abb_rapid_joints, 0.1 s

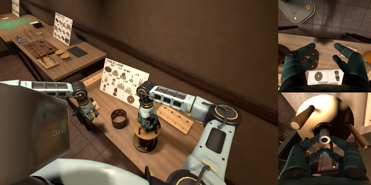R joints 84 45 -94 105 -87 97 -56, 402 -193 238, -27 -13 -96, 44 -90 0, 20, tips 19 -18 130, 19 19 131, -19 5 127, -19 -6 127. L joints 100 36 -121 98 -86 65 117, 479 157 194, 1 2 -100, 54 84 2, 45, tips 19 31 131, 19 -30 131, -19 -31 131, -19 31 131. Torso joints 787. Base. Camera 55 -135 857, 69 0 -72, 2 -100 2
T_ROB_R: MoveAbsJ [83.8,45.4,-94.1,104.7,-86.9,97.1,-56.3], vmax, fine, tool0;
T_ROB_R: g_MoveTo 20.4;
T_ROB_R: Set_thumb [18.6,-17.9,130.5];
T_ROB_R: Set_index [18.6,18.6,131.1];
T_ROB_R: Set_middle [-18.6,5.3,127.3];
T_ROB_R: Set_ring [-18.6,-6.2,127.4];
T_ROB_L: MoveAbsJ [100.4,35.5,-120.6,98.2,-86.0,65.1,117.2], vmax, fine, tool0;
T_ROB_L: g_MoveTo 45.4;
T_ROB_L: Set_thumb [18.9,31.2,131.1];
T_ROB_L: Set_index [18.6,-30.5,130.7];
T_ROB_L: Set_middle [-18.6,-30.9,131.3];
T_ROB_L: Set_ring [-18.6,30.5,131.1];
Set_torso [787.0];
Set_base [0.0,0.0,0.0];

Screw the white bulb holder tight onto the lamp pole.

T_ROB_R: MoveAbsJ [82.0,49.9,-91.8,104.9,-81.5,90.7,-25.0], vmax, fine, tool0;
T_ROB_R: g_MoveTo 5.6;
T_ROB_R: Set_thumb [18.6,-5.4,125.5];
T_ROB_R: Set_index [18.6,-2.4,122.5];
T_ROB_R: Set_middle [-18.6,-3.7,122.8];
T_ROB_R: Set_ring [-18.6,2.6,122.6];
T_ROB_L: MoveAbsJ [100.4,35.6,-120.5,98.2,-86.0,65.2,117.2], vmax, fine, tool0;
T_ROB_L: g_MoveTo 45.6;
T_ROB_L: Set_thumb [18.9,30.3,131.3];
T_ROB_L: Set_index [18.6,-30.2,130.7];
T_ROB_L: Set_middle [-18.6,-30.3,131.4];
T_ROB_L: Set_ring [-18.6,30.9,131.2];
Set_base [0.2,0.0,0.0];
